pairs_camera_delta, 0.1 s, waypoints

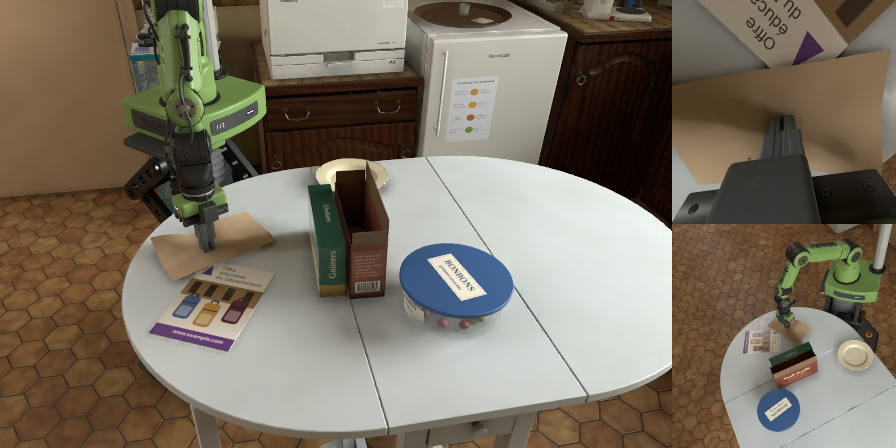R -268 41 1136, 0 82 57, -79 34 -50, 3. Camera 690, 0 -82 -57

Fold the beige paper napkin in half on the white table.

position x=-1 y=+0 z=+0 rotation rx=-0.3 ry=+0.2 rz=+0.2 grip=-3
